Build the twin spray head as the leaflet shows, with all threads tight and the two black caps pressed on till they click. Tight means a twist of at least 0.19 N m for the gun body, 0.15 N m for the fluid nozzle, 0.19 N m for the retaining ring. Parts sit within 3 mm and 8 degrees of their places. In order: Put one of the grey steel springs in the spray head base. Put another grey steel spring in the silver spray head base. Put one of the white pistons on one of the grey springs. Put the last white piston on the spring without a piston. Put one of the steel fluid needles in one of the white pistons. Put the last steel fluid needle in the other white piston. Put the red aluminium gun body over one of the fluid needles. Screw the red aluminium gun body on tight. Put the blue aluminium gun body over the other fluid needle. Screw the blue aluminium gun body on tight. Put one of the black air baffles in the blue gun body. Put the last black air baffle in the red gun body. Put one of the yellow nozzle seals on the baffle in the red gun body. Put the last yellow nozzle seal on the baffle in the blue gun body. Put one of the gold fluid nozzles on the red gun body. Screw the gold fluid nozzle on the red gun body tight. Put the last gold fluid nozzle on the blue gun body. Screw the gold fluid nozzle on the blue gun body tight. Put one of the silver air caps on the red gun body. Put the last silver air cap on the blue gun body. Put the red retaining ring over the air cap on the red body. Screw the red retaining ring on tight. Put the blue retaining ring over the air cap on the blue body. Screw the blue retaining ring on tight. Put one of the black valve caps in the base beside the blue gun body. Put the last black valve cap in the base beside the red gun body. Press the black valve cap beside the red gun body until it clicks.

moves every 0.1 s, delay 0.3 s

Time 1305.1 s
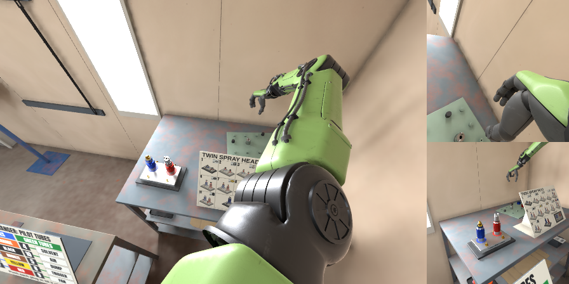C550 R558641424500600499459501591047t515516624i524578626m507578626r490540566e565554341 E448550

R500515500e500515500
R500521500e500520500
R500526500e500523500
R500529500e501524499
R500528501e501524500
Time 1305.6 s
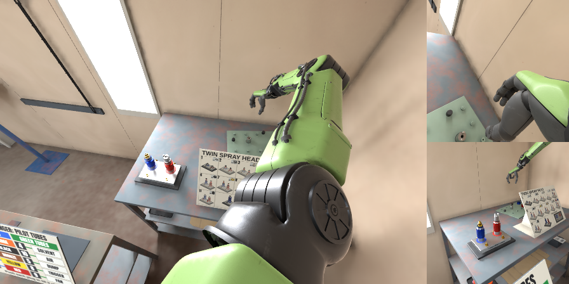C550 R558641424500600499459501591047t515516624i524578626m507578626r490540566e565553341 E448550

R500526501e500523500
R500524502e500523500
R500525502e500523500
R500525502e500523500
R500525502e500523500
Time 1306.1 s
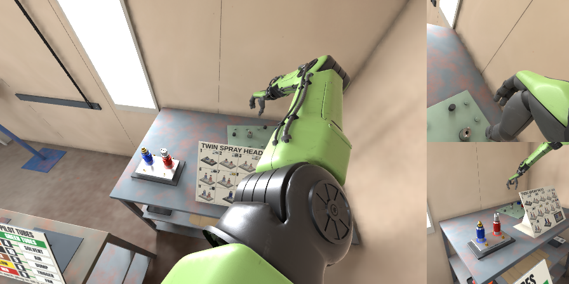C550 R558642423500600500459500591047t515516624i524578626m507578626r490540566e565553341 E448550

R500524502e500523500
R500525502e500523500
R500524502e500523500
R500525501e500523500
R500524501e500523500
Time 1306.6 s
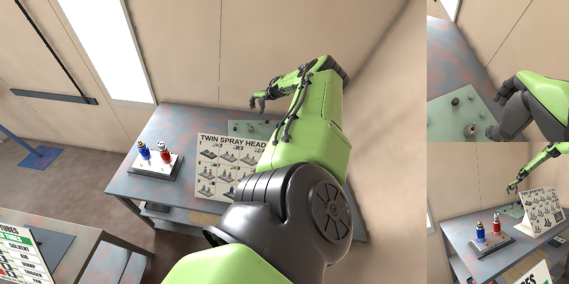C550 R558642423500600500460500591047t515516624i524578626m507578626r490540566e565554341 E448550

R500525501e500523500
R500525502e500523500
R500525502e500523500
R500522502e500523500
R500517502e499521501
